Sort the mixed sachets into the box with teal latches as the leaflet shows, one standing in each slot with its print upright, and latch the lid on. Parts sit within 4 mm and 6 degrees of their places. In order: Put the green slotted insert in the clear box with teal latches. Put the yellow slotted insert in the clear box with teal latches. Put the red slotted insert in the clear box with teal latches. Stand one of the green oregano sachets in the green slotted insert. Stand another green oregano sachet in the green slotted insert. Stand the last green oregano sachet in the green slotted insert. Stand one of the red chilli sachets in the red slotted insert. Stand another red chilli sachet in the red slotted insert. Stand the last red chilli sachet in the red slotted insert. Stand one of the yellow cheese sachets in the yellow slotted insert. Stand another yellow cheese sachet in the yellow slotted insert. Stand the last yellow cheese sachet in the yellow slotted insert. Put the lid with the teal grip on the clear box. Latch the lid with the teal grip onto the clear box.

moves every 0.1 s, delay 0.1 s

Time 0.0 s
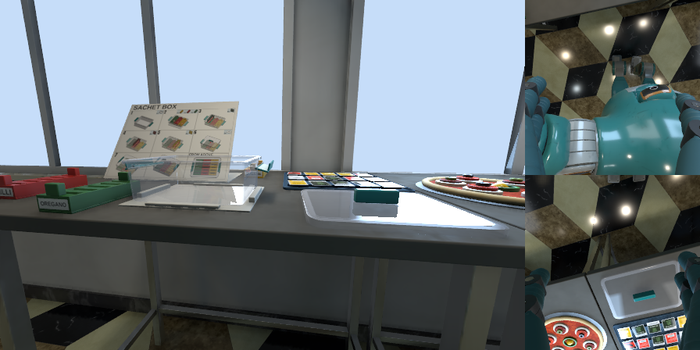C509 R552468277500600500406500535126t500425646i512574647m488574647e614444255 L477443281500600500594500465127t500575645i512426647m488426647e419422309 E521509

hold
R500497500 L500497499
R500490499501500500500e499490497 L499491499501500500500e499490497
R499481498e498480495 L499482498e497481495
R499474498501500500500e497474493 L499475497501500499500e496475493
R499471499501500499500e496473493 L499472497e499475493
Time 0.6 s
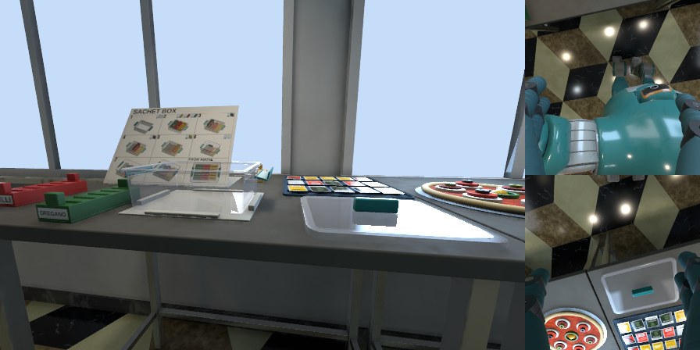C509 R551467276500600501406500535126t500425646i512574647m488574647e613444254 L477442280500600501594500465127t500575645i512426647m488426647e418421307 E521509

R500472499e495474493 L499473498501500500500e499476493
R500475499e496476491 L500475499e497476492
R500477499e496476489 L500477499e495476490
R499479499501500500500e496477488 L500479499e494478489
R499481500e496480488 L500481500e495481489
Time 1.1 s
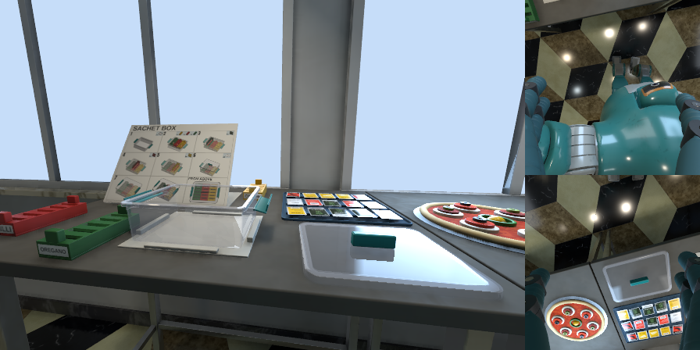C509 R550468274501600502406500535126t500425646i512574647m488574647e610446247 L476444277501600502594500465127t500575645i512426647m488426647e416425301 E521509

R500484500500500500500e495483488 L500483501e495483489
R501487502499500500500e494484486 L501486502e493483487
R502493503498500501500e494487484 L502492504499500500500e492485485
R502501504498500501500 L502499506498500501500e495494492
R501505503 L502503505
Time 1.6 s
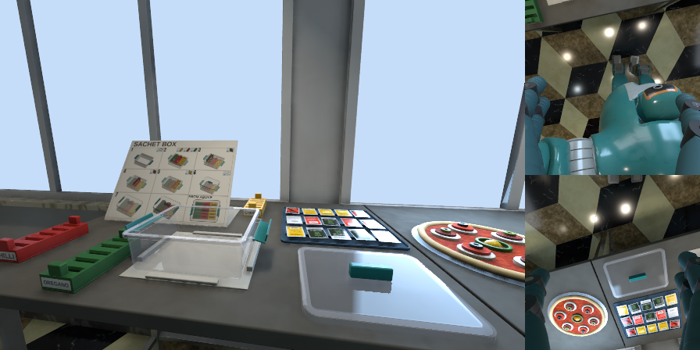C509 R550474273500600501406500535126t500425646i512574647m488574647e607450239 L476449276501600501594500465127t500575645i512426647m488426647e413428293 E521509

R501504502499500500500 L501503504499500500500
hold
hold
R499498498 L495504501t500496500i500504500m500504500e492499496
L491511508500499500500t500488500i500512500m500512500e484500493
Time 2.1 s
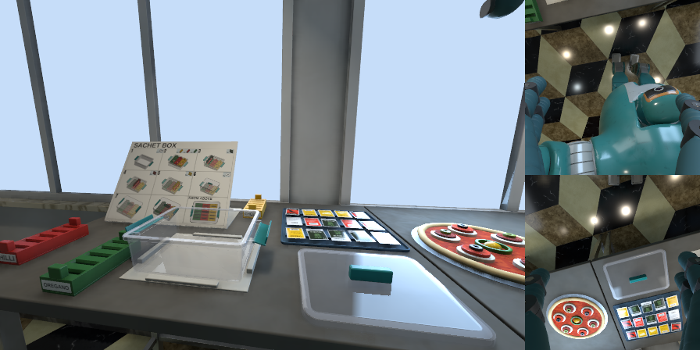C509 R551476274500600500406500535126t500425646i512574647m488574647e607452239 L476452278500600500594500465127t500575645i512426647m488426647e413430293 E521509

L486520515500498500500t500488500i500512500m500512500e474503490
L481526520501498500500t500490500i500511500m500511500e470510491
L477531524501498500500t500493500i500511500m500511500e468516492
L476533526500498500500t500495500i500511500m500511500e469520493
L475536527500497500500t500495500i500510500m500510500
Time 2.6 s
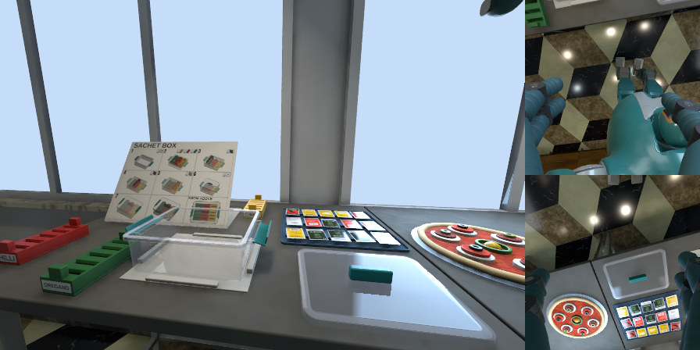C509 R551476274500600500406500535126t500425646i512574647m488574647e607452239 L468463287500600500595500467101t500560646i512443647m488443647e399434289 E521509

L475535527501497500500t500494500i500504500m500504500
L475535527501498500500t500492500i500503500m500503500
L475536528500498500500t500501500i500503500m500503500
L476536527500497500500t500492500i500511499m500511499
L476536528501497500500t500497500i500501500m500501500
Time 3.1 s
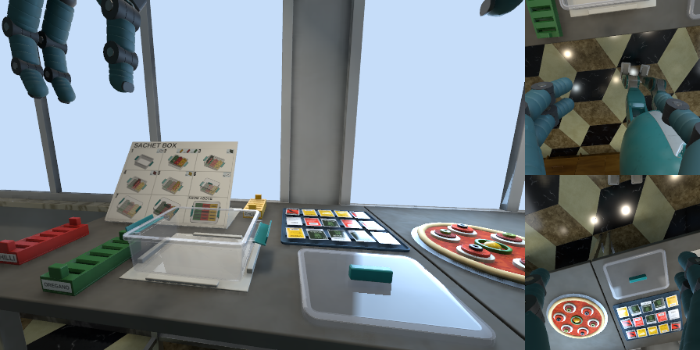C509 R551476274500600500406500535126t500425646i512574647m488574647e607452239 L453485303500600499596500472084t500553646i512453647m488453647e385445284 E521509

L475536527501498500500t500491500i500504500m500504500
L474535526501498500500t500500499i500495500m500495500
L474535526501497500500
L475536526501497500500
L475536526501497500500t500501500
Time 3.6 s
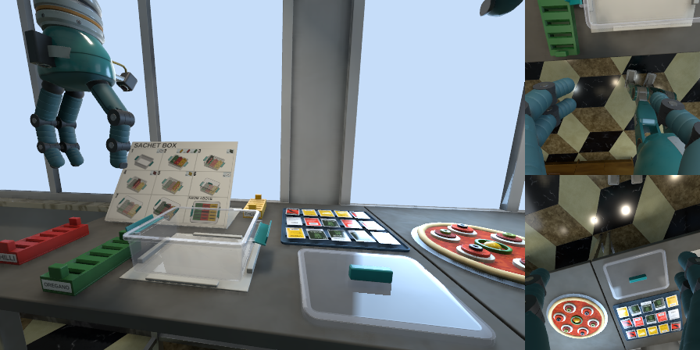C509 R551476274500600500406500535126t500425646i512574647m488574647e607452239 L439504317500600500597500477078t500548645i512453647m488453647e377451278 E521509

L474536527
L474535528501498500500
L475536528501497500500
L476536528501497500500
L476535528501497500500
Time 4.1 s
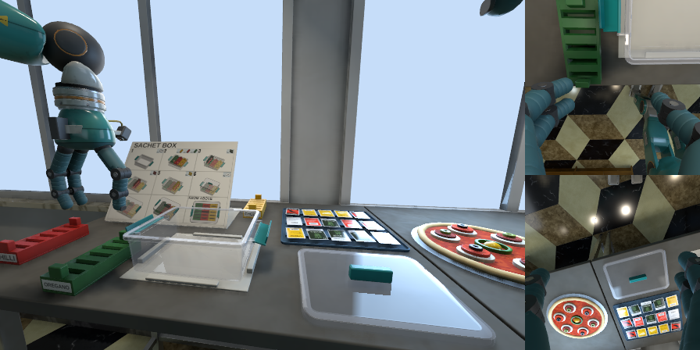C509 R551476274500600500406500535126t500425646i512574647m488574647e607452239 L427522330500600500598500481079t500549645i512453646m488453646e374456277 E521509

L478532525
L480528521501498500500
L486521516
L491513511
L496506505500499501500
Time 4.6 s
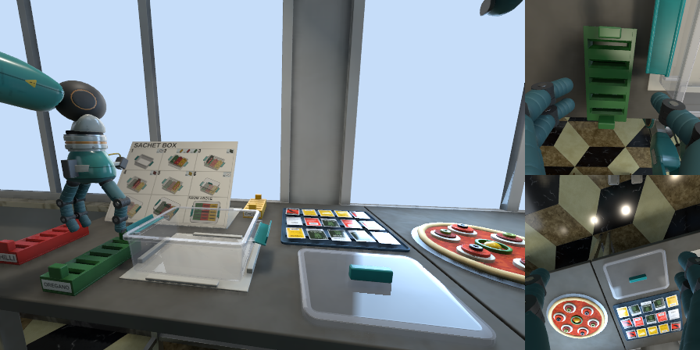C509 R551476274500600500406500535126t500425646i512574647m488574647e607452239 L415539343500600501599500485079t500549645i512453646m488453646e376462281 E521509

hold
hold
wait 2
L500501500
hold
L499502499
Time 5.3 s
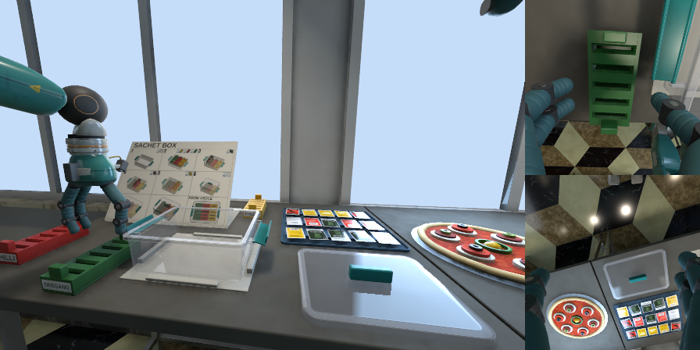C509 R551476274500600500406500535126t500425646i512574647m488574647e607452239 L415540344499600501599501485079t500549645i512453646m488453646e376463282 E521509

L499502499
L500502500
L500502500
L500502500
L500502500
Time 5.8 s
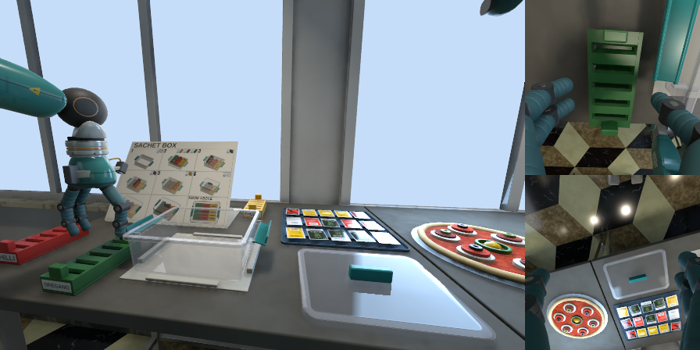C509 R551476274500600500406500535126t500425646i512574647m488574647e607452239 L415541343499600501599501485079t500549645i512453646m488453646e376464282 E521509

L500503500
L500504499
L500508497
L500513496
L500516495
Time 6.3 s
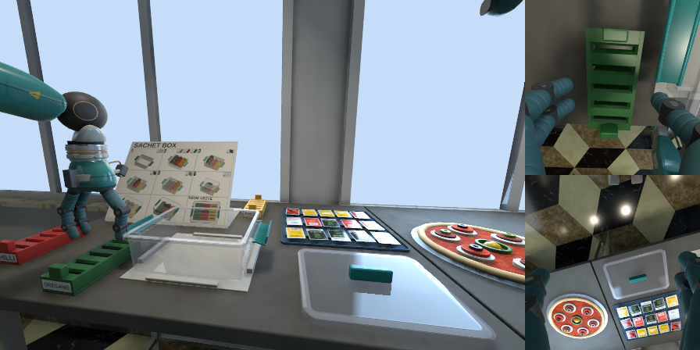C509 R551476274500600500406500535126t500425646i512574647m488574647e607452239 L415543343499600501599501486079t500549645i512453646m488453646e376464282 E521509

L500516496e500501500
L500516497500501499500e501500501
L500514499e502503503
L500512500500500500500
L500510500t500495500i500504500m500504500
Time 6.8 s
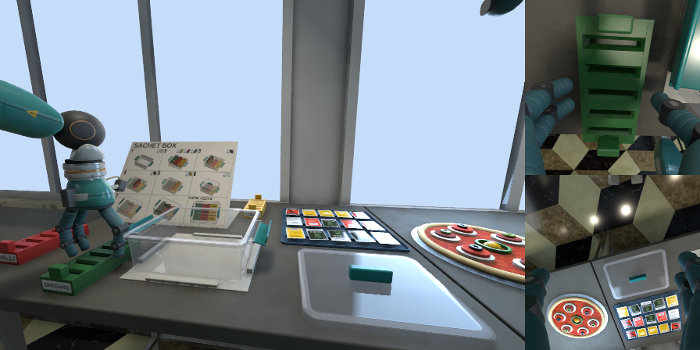C509 R551476274500600500406500535126t500425646i512574647m488574647e607452239 L415551341500600500599500485079t500549645i512453646m488453646e376466283 E521509

L500506500t500487500i500512500m500512500
Li500512500m500512500
Lt500495500i500506500m500506500
Lt500499500i500501500m500501500
Lt500494499i500503500m500503500
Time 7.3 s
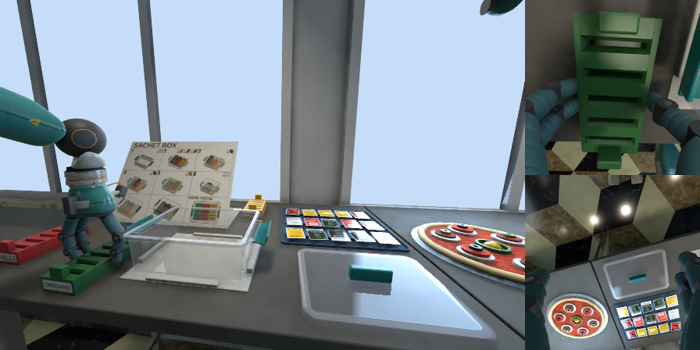C509 R551476274500600500406500535126t500425646i512574647m488574647e607451239 L415554341500600501599500485063t500540645i512460647m488460647e377467283 E521509

Lt500489498i500507499m500507499
hold
L500499500t500487498i500511499m500511499
L499495500
L498489501
L496483501t500487498
L496479501
L497475500
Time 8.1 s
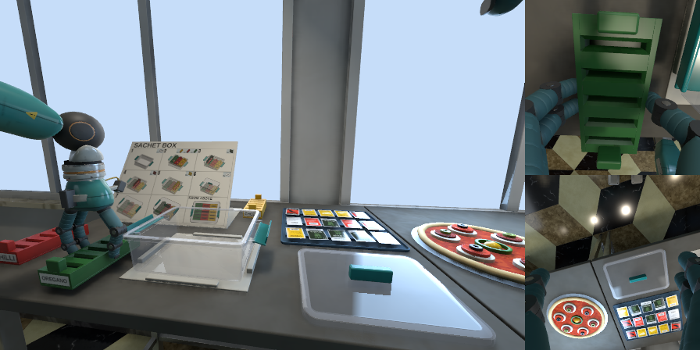C509 R551476274500600500406500535126t500425646i512574647m488574647e607452239 L413550341500600501599500485062t500540645i512461647m488461647e376465282 E521509

L499471500
L501465499
L505461498
L518467491
L532477485
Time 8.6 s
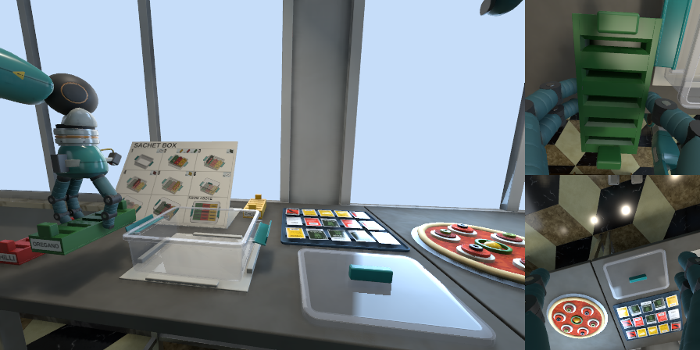C509 R551476274500600500406500535126t500425646i512574647m488574647e607451239 L414533341500600501599500485062t500540645i512461647m488461647e374460279 E521509

L541489481
L545497479
L547500477
L547499477e516501517
L547499478e518501518
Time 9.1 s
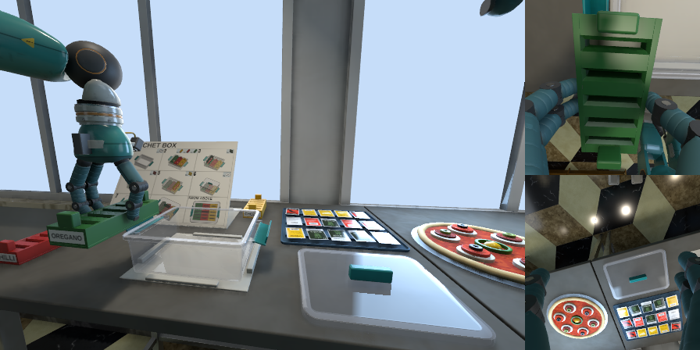C509 R551476274500600500406500535126t500425646i512574647m488574647e607452239 L435527331500600501599501485062t500540645i512461647m488461647e378460283 E521509

L546499478e521503520
L545500477e523504521
L544501478
L540499481
L534498484
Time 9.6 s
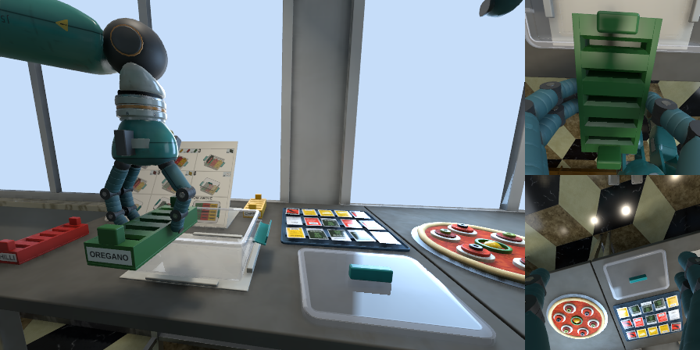C509 R551476274500600500406500535126t500425646i512574647m488574647e607451239 L459527319499600501599501485062t500540645i512461647m488461647e390461294 E521509

L524499488
L515500493
L508500497
hold
hold
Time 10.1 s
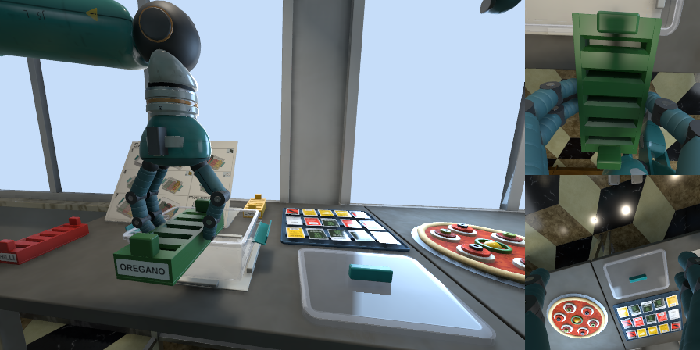C509 R551476274500600500406500535126t500425646i512574647m488574647e607451239 L471527314500600501599500485062t500540645i512461647m488461647e398462300 E521509

hold
E498509
E493532
E486563
E480587
E479591
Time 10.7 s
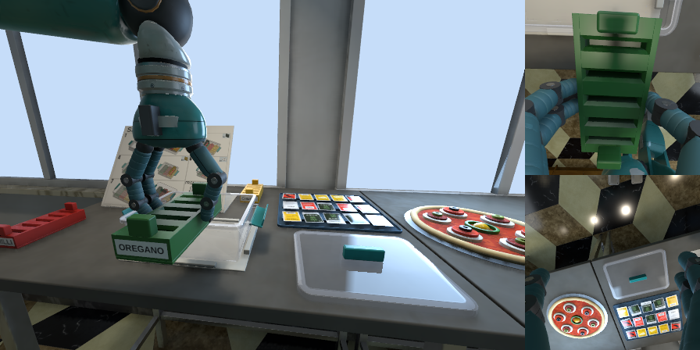C513 R550474275500600500406500534126t500425646i512574647m488574647e607450241 L470525313500600501599500487062t500540645i512461647m488461647e397461298 E520513

E483573
hold
hold
hold
hold
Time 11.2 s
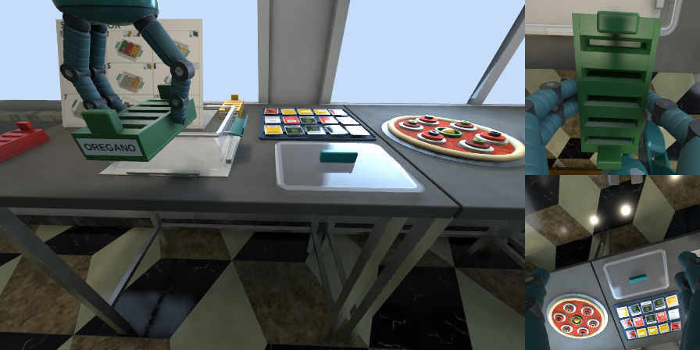C534 R546466280500600500403500525126t500425646i512574647m488574647e605442251 L463517312500600501600500495062t500540645i512461647m488461647e391453291 E515535

hold
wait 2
B501500502
B506500509
B512501521
B519502533
